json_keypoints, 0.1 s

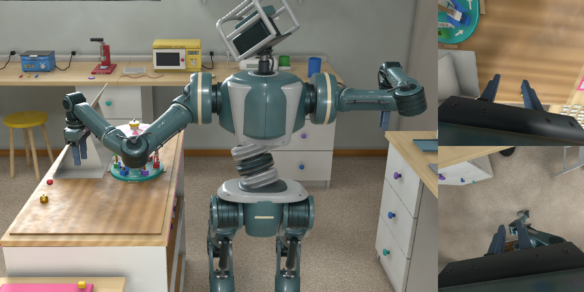R 123 -461 230, 0 0 -100, -100 -1 0, 24. L -4 639 148, 0 -1 -100, -99 16 0, 46. Base. Camera -1696 159 887, 93 0 -38, 0 -100 0
{"right": {"points": [122.8, -461.4, 349.9, 144.8, -460.8, 229.9, 100.9, -461.0, 229.9]}, "left": {"points": [-3.3, 639.6, 267.8, -36.1, 643.9, 147.9, 28.5, 633.1, 147.7]}, "base": [0.0, 0.0, 0.000]}

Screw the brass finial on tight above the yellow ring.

{"right": {"points": [122.7, -461.3, 350.3, 144.7, -460.8, 230.3, 100.8, -461.0, 230.3]}, "left": {"points": [-28.6, 682.2, 242.8, -62.1, 682.7, 123.0, 3.4, 682.2, 122.6]}}
